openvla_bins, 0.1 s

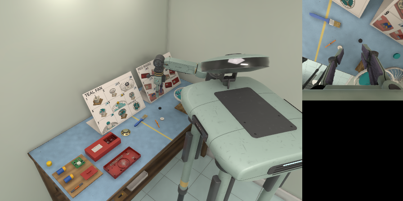R 51 -56 1559, 0 81 58, 24 -56 79, 50. Base. Camera 1043, 0 -81 -58

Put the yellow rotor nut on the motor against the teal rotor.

128 128 128 128 128 128 107 128 142 139
